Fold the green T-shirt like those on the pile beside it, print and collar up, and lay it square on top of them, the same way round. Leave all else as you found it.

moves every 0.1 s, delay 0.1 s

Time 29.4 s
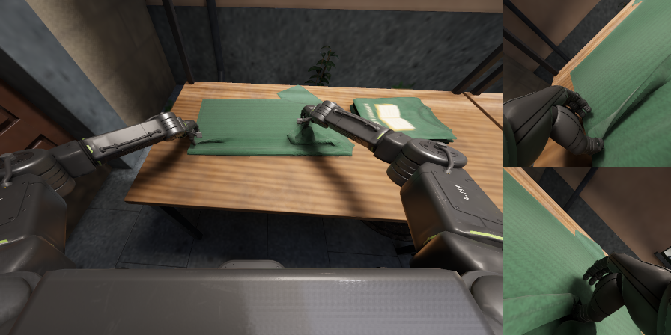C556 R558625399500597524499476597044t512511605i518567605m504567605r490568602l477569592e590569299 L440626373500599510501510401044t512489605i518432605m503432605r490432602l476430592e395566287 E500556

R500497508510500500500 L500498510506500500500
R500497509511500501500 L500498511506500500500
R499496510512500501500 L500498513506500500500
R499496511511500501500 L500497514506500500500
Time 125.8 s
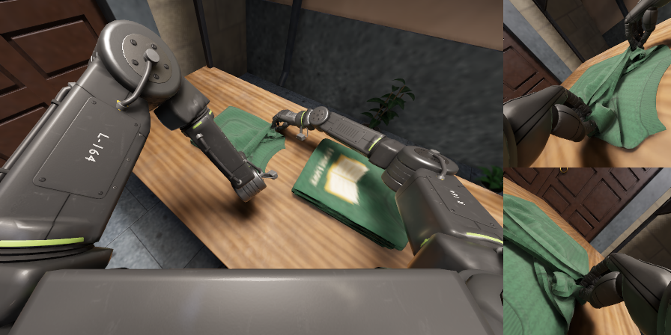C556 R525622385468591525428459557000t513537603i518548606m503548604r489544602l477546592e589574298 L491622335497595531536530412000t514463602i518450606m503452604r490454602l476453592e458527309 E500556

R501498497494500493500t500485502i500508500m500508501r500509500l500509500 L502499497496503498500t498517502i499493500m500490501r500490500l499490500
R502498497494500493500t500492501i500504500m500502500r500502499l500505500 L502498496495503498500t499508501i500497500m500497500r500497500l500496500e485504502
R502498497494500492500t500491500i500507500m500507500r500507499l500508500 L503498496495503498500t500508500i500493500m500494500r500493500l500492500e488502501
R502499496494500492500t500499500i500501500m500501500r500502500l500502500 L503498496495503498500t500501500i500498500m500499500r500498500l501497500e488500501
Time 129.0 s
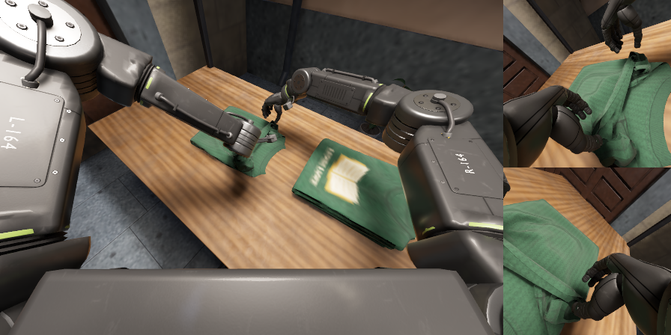C556 R518607383500600500422500562035t512516605i518563605m503563605r489563602l477565592e578549309 L491607343506599509535506407035t512485604i518437605m503437605r489436602l477435592e438519306 E500556

hold
hold
R493500503501500499500t500502500i500498500m500498500r500498500l500498500 L493501504499499500500t500498500i500502500m500502500r500502500l500502500
R486501508503501499500t500506500i500497500m500499500r500496500l500496500 L487502510499497500500t501495500m500501500r500505500l500504500
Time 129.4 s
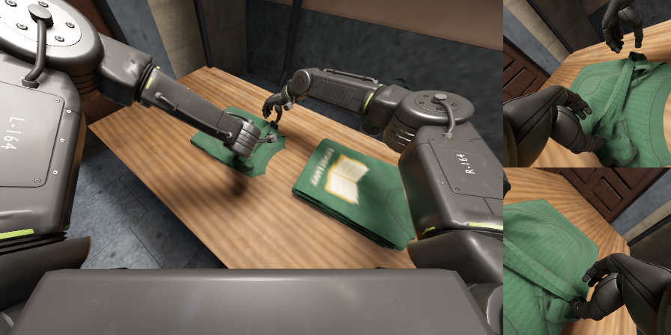C556 R519607383500600500422500562035t512516605i518563605m503563605r489563602l477565592e578549309 L491607343506599509535506407035t512485604i518437605m503437605r489436602l477435592e438519306 E500556

R479503513504502499500t500503500m500498500r500498500l500498500 L479504517498496501500t500498500m500502500r500502500l500501500
R474505515505503499500t500503500r500495500l500495500 L475506521498494501500t500496500i500505500m500505500r500505500l500504500
R473507516506504498500t501509498i500495499m500496499r500497500 L474508522497493501500t500497500l500504500
R474508516507504498500t500505500i500495500m500495500r500495500l500495500e465504507 L475509521497493501500t500496500i500505500m500505500r500505500
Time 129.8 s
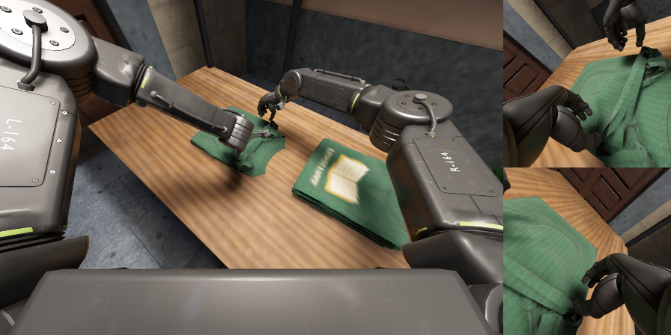C556 R513609387501600503423499563028t513520605i518560605m503561605r489559602l477561592e572550310 L485609348505600507539505408028t513481604i518440605m503440605r489441602l476438592e435521306 E500556

R478510513507504498500i500495500 L479511517497494501500t500496500i500504500m500504500l500504500
R482511510507504498500m500496501 L483513513497495502500t500499500i500501500m500501500
R487514507t500503499i500498499m500499499 L487514510t500492498i500504499m500502499r500501500e496517504
R490516505504503499500t500499500i500499500m500498500 L490515508498498502500t500499500i500501500m500501500e495519504
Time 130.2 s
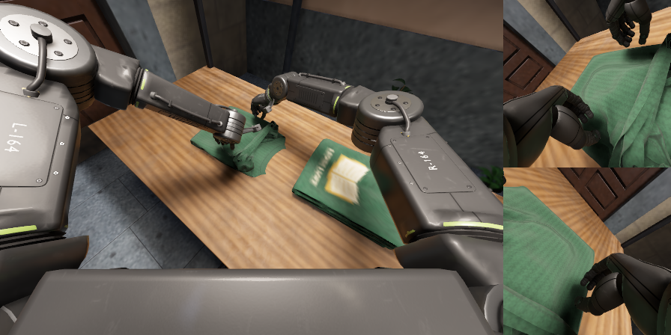C556 R506612392504599510425496567018t513524604i518555605m503556605r489555602l476557592e563552312 L479613353503600504545502411020t513477604i517445605m503444605r489445602l476443592e432524307 E500556

R492517503503502499500t500499500 L493516505498499502500t500492498i500505499m500503499e496519504
R494517502503502499500 L495516503498499502500t500502501i500499501m500501501
R496516500 L497515502498500502500t500497500i500502500m500501500
R499514499502502499500 L499512500t500504502i500498501m500499501
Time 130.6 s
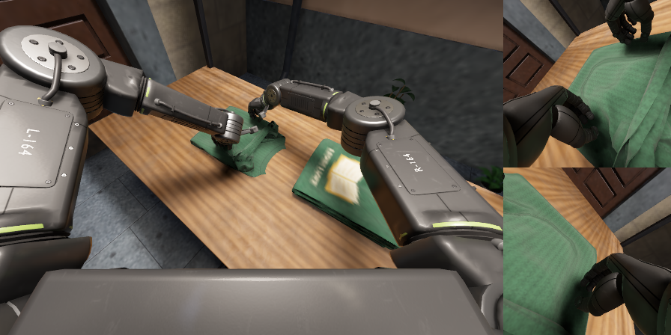C556 R504618393505599513427495568018t513524604i518554605m503555605r489555602l476557592e558555312 L477618355501600501547500412013t513473604i517447605m503446605r489445602l476443592e431529308 E500556

R502510497501501499500 L503508498499500501500t500503501i500499500
R505505495500500500500 L506504495
R509501492498499500500 L509502492t500501500
R512500491497499501500 L512501490
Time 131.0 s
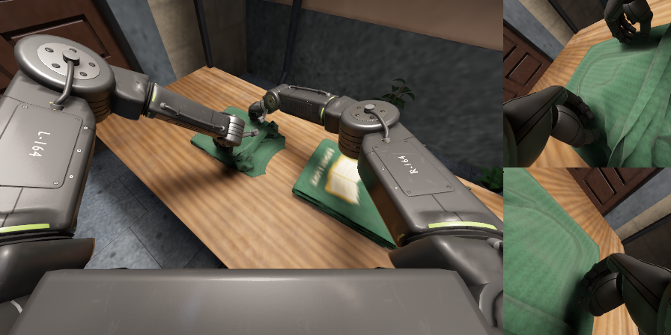C556 R504621393505599513428495569018t513524604i518554605m503555605r489555602l476557592e557557312 L477621354500600500547500412017t513476605i518446605m503446606r489445602l476443592e432531309 E500556

R514499490497499501500 L514501489
R515500489496499501500 L515501488
R516500488496499500500 L516501487
R517500488496498500500 L517501486
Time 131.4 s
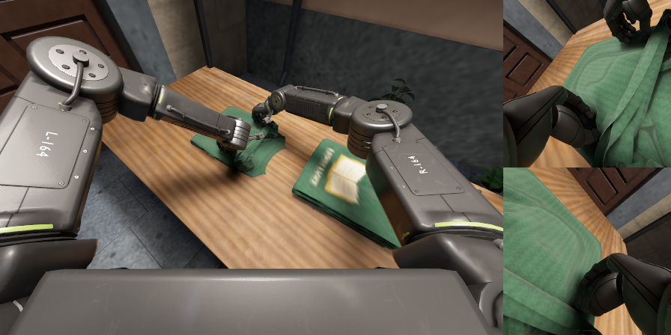C556 R508621391504599510427497568018t513524604i518554605m503555605r489555602l476557592e562556312 L481621351500600500547500412017t513476605i518446605m503446606r489445602l476443592e435532309 E500556

R518501487496498501500 L518502485
R519501486496497501500 L518503484
R521502485496496502500 L519504483e516502502
R521502485496496502500 L519504483
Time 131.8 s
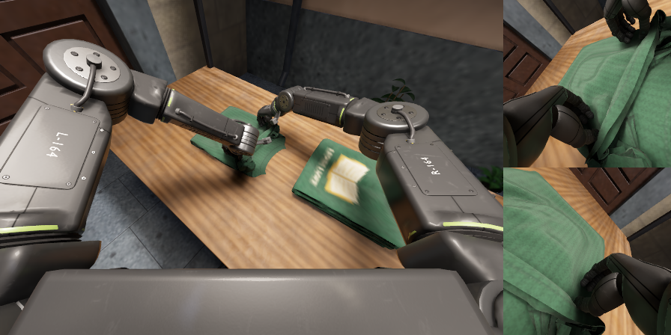C556 R514622387504600506425499566018t513524604i518554605m503555605r489555602l476557592e568556311 L487622347500600500547500412017t513476605i518446605m503446606r489445602l476443592e438533310 E500556

R522503485496496503500 L519504483
R522504485496496502500 L519505482
R521504484496496502500 L519505482500501500500
R521504484e520501493 L520504482e521501501
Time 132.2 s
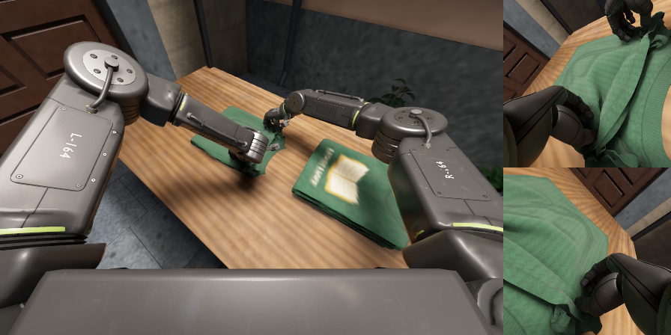C556 R520623383501600502422500563017t513524604i518554605m503555605r489555602l476557592e576557308 L493623342500600500547500412017t513475605i518446605m503446606r489445602l476443592e443534311 E500556

R521503484 L520504482500502500500e521500500
R521503484 L519504482500502500500t500501500e522499499
R520502485 L518503483500503500500e519501499
R519502486 L517501484e516502499
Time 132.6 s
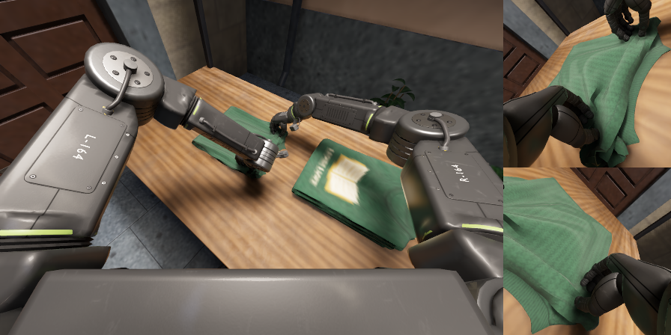C556 R527624378500600500421500562018t513524604i518554605m503555605r489555602l476557592e583557306 L499625337500600500545500411017t513475604i518446605m503445606r489445602l476443592e450534311 E500556

R517499487 L516499485501502499500e510503500
R517497487 L516497485502502498500t500502500e506508501
R515494487 L514495486503502498500
R514493488 L512493488503503498500m500500499
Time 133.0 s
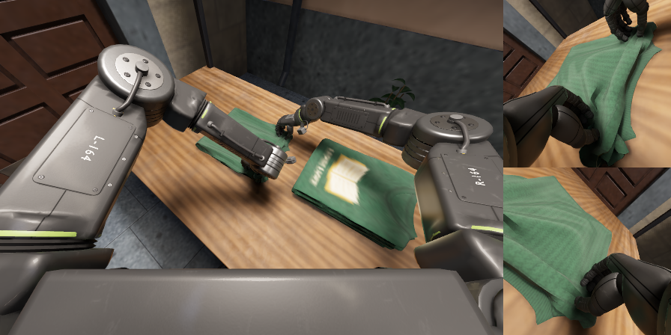C556 R532624375500600500421500562018t513524604i518554605m503555605r489555602l476557592e589556303 L504625333501600501543501410018t513476604i518446605m503445606r489445602l476443592e454535311 E500556

R510491491 L509491490
R506490494 L506490493502502498500
R503488496500499500500 L503488496502501498500t500499500
R500486498 L500487498502501498500t500499500m500500501
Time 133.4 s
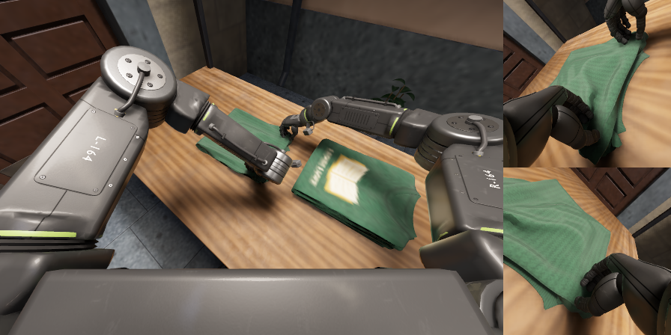C556 R536622372500600500421500562018t513524604i518554605m503555605r489555602l476557592e593554301 L507622330502600504541502409019t513477604i518446605m503445605r489445602l476443592e455535311 E500556

R499484499500498500500 L499485499e498487498
R498483499 L498484500502500499500e499483497
R497483500500498500500 L497483500e500480496
R497483500 L496483500502500499500e500479495
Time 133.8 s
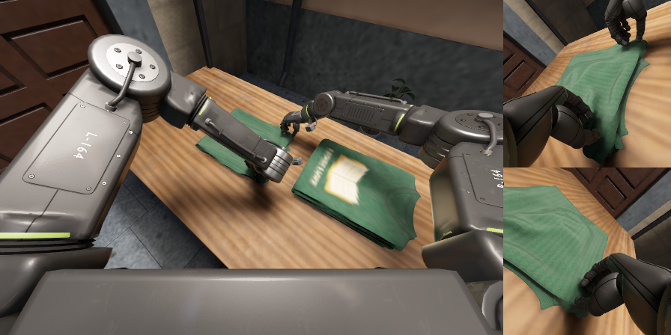C556 R536618372500600500420500560018t513524604i518554605m503555605r489555602l476557592e595553300 L507618330504600505540503409018t513476604i518446605m503445606r489445602l476443592e454532310 E500556

R496483501 L496484501e498482496
R495485501500499500500 L496486502e496486497
R496489501 L496490501e496492498
L497494500
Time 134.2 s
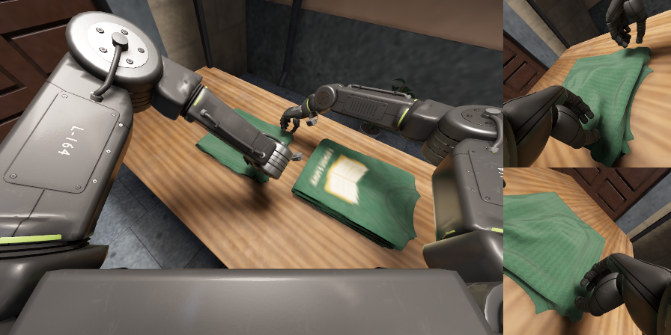C556 R535613373500600500419500559018t513524604i518554605m503555605r489555602l476557592e594551301 L506613331505600507540504409018t513476604i518446605m503445606r489445602l476443592e454526309 E500556

hold
hold
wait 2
R498501497500499501500t500497500i500503500m500503500r500502500l500502500 L500501500501497500500t500503500i500497500m500498500r500498500l501498500
R498503495501497502500r500503500l500503500 L501503500502495500500m500497500r500497500l501497500
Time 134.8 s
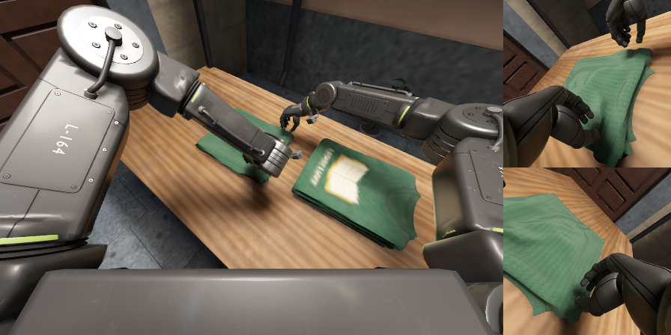C556 R535612373500600500419500559018t513524604i518554605m503555605r489555602l476557592e594550301 L506612331505600507540504409018t513476604i518446605m503445606r489445602l476443592e453524309 E500556

R497506492501496503500t500496500i500505500m500504500r500505500l500504500 L503506500503491500500t500505500i500495500m500496500r500496500l500495500
R497508491502495504500i500503500m500502500r500502500 L504508500504489501500t500502500i500498500m500498500r500498500l500498500
R496510489502495505500t500496500i500505500m500504500r500504500l500504500 L505510501505487501500t500504500i500496500m500496500r500496500l500496500e524509499
R495511489502494505500t500498500i500502500m500502500r500502500l500502500 L505510501505486501500t500502500i500498500m500498500r500498500l500498500e530504496
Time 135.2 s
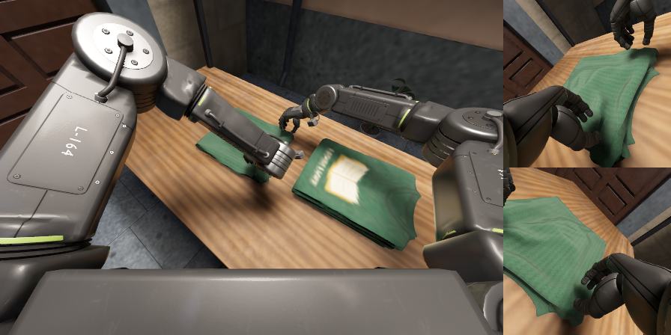C556 R534613372497600501417497556025t513520604i518558605m503558605r489559602l476560592e595552300 L507614332504599510547507412026t513480604i518441605m503442606r489441602l477439592e456527309 E500556

R495511488502494506500t500495500i500505500m500505500r500505500l500505500 L505510501506485501500t500505500i500495500m500495500r500495500l500495500e535501493
R495511488502493506500t500497500i500502500m500502500r500502500l501502500 L505511501506485501500t500502500i500498500m500498500r500498500l500498500e537501491
R495511488502494506500t500494500i500505500m500505500r500505500l501505500 L505510501506485501500t500506500i500495500m500495500r500495500l500495500e535504491
R495510489502494506500t500498500i500502500m500502500r500502500l500502500 L505509501505486501500t500502500i500499500m500498500r500498500l500499500e531504491
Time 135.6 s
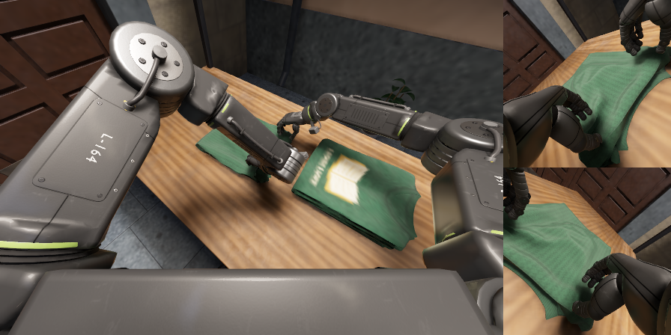C556 R533617369491600503414491551034t512516604i518563605m503562605r489563602l477565592e597556298 L508617333500599515560512421033t512483604i518437605m503438606r489437602l477435592e466528307 E500556

R496509490502495505500t500495500i500505500m500506500r500505500l500505500 L504508501504488501500t500506500i500495500m500494499r500494500l500494500e527506492
R496508492501495504500t500496500m500504500l500504500 L503507500504490501500i500496500e524505492
R497505494 L502504500
Lm500499500
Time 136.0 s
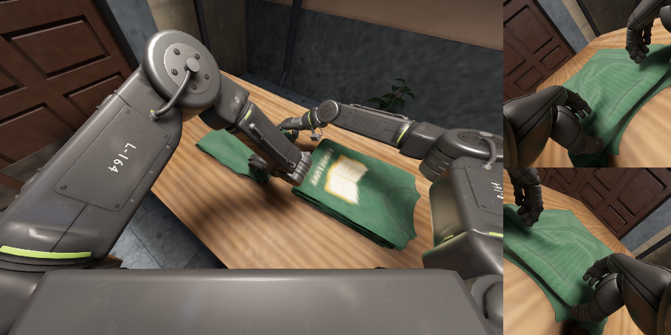C556 R531620366485599504412485545043t512512604i518567605m503568605r489567602l477569592e598560296 L510620333497598520570516430043t512488604i518433605m503433605r489432602l477430592e474529305 E500556

hold
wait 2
L499500499
R499501498 L499501499
R499503498 L499503499
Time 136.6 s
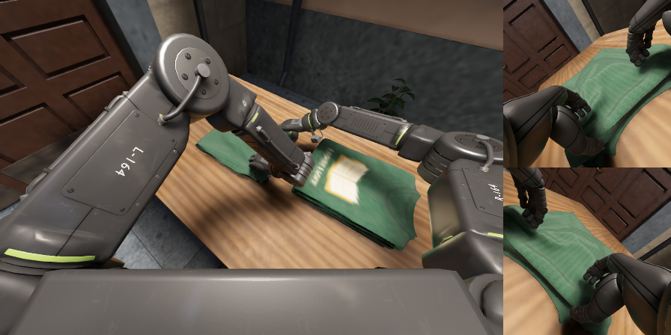C556 R531621365484599503411484544046t512510604i518568605m503568605r489568602l477571592e598561296 L510621334496598521572518433046t512490604i518432605m503432605r489431602l477429592e477529304 E500556

R499505498 L500505499
R499506499 L500506500
R499506499 L500507500
R499507499 L500508500
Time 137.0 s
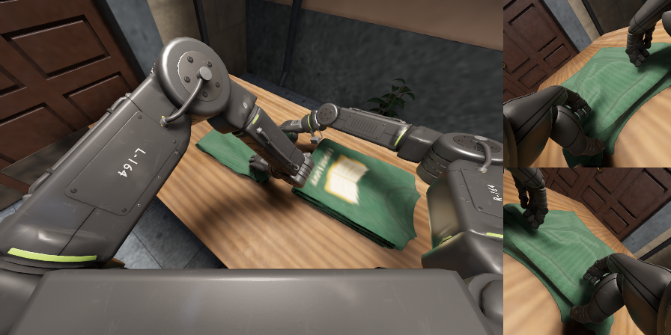C556 R531622365484599503411484544046t512510604i518568605m503568605r489568602l477571592e598562296 L510622334496598521572518433046t512490604i518432605m503432605r489431602l477429592e477530304 E500556

R498507499 L500508499
R498507498 L500508499
R498507498 L499507499
R499506498 L499506499
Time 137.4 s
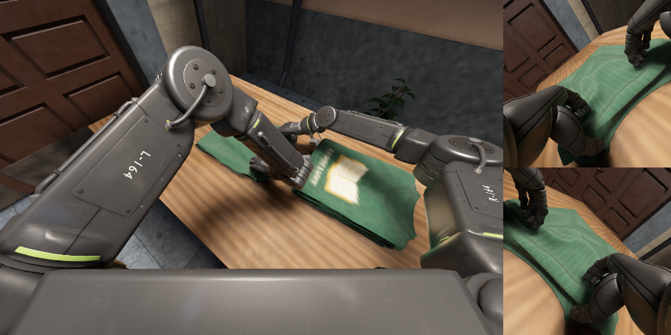C556 R531625365484599503411484544046t512510604i518568605m503568605r489568602l477571592e598563296 L511625334496598521572518433046t512490604i518432605m503432605r489431602l477429592e478532304 E500556

R499505499 L499505499
hold
hold
hold
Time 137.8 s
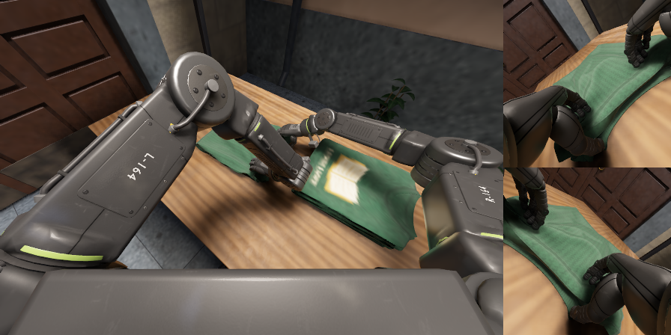C556 R531627365484599503411484544046t512510604i518568605m503568605r489568602l477571592e597565296 L511627334496598521572518433046t512490604i518432605m503432605r489431602l477429592e478534304 E500556

L499500500
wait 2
R499500499 L499500499
R498501499 L499501499m501500501
R498502499
R498502499 L499501500
R499502499 L499501500
